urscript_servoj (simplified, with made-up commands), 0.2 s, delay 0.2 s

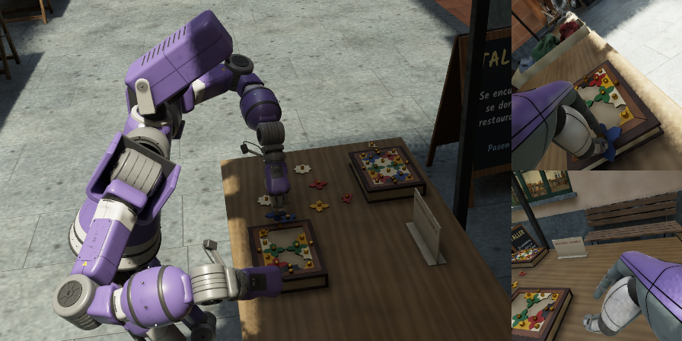R joints 162 125 -130 115 -70 69 -172, 336 -346 212, -5 71 -71, 100 7 0, 15, tips 15 26 124, 15 68 125, 6 44 74, -10 40 66. L joints 107 58 -110 128 81 -37 -11, 345 83 101, -1 0 -100, -18 98 0, 2, tips 15 -34 124, 16 -56 126, 7 -45 63, -10 -43 56. Torso joints 478. Base. Camera 438 -1413 1135, -8 85 -51, 100 4 -9
right: servoj([2.8284, 2.1846, -2.2725, 2.0132, -1.2264, 1.2108, -3.0102])
right: rq_move(216)
right: set_thumb([0.015, 0.026, 0.124])
right: set_index([0.015, 0.068, 0.125])
right: set_middle([0.006, 0.044, 0.074])
right: set_ring([-0.010, 0.040, 0.066])
left: servoj([1.8596, 1.0066, -1.9208, 2.2367, 1.4156, -0.6443, -0.1911])
left: rq_move(251)
left: set_thumb([0.015, -0.034, 0.124])
left: set_index([0.016, -0.056, 0.126])
left: set_middle([0.007, -0.045, 0.063])
left: set_ring([-0.010, -0.043, 0.056])
set_torso([0.478])
set_base([0.000, 0.000, 0.0000])

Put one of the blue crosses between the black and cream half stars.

right: servoj([2.8296, 2.1848, -2.2627, 2.0173, -1.2225, 1.2138, -3.0061])
right: rq_move(217)
right: set_ring([-0.010, 0.040, 0.065])
left: servoj([1.8701, 0.7084, -1.8877, 2.0879, 1.3479, -0.6413, 0.0126])
left: rq_move(253)
left: set_thumb([0.016, -0.043, 0.122])
left: set_index([0.017, -0.046, 0.123])
left: set_ring([-0.010, -0.042, 0.056])
set_torso([0.476])
set_base([0.000, 0.000, -0.0001])
